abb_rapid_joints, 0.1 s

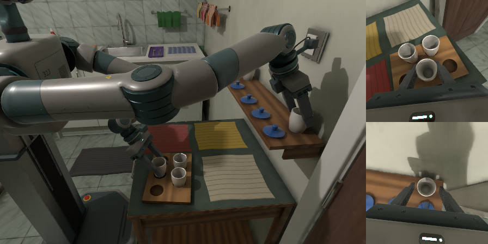R joints 96 18 -80 47 -109 75 -150, 926 -208 1110, 51 0 -86, 0 -100 0, 83. L joints 69 5 -107 122 25 -94 101, 475 -108 816, 58 -21 -79, -34 -94 0, 59. Torso joints 706. Base. Camera 525 -715 1437, 6 84 -54, 100 -8 -2
T_ROB_R: MoveAbsJ [95.7,18.1,-80.4,47.4,-108.7,74.9,-150.2], vmax, fine, tool0;
T_ROB_R: g_MoveTo 82.8;
T_ROB_L: MoveAbsJ [69.0,5.4,-106.6,122.2,25.1,-94.0,100.9], vmax, fine, tool0;
T_ROB_L: g_MoveTo 58.5;
Set_torso [705.6];
Set_base [0.0,0.0,0.0];

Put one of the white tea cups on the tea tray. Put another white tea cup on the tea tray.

T_ROB_R: MoveAbsJ [94.2,15.9,-80.8,42.5,-109.3,72.0,-152.6], vmax, fine, tool0;
T_ROB_R: g_MoveTo 80.2;
T_ROB_L: MoveAbsJ [68.4,5.4,-107.1,121.5,24.3,-93.4,100.8], vmax, fine, tool0;
T_ROB_L: g_MoveTo 54.6;
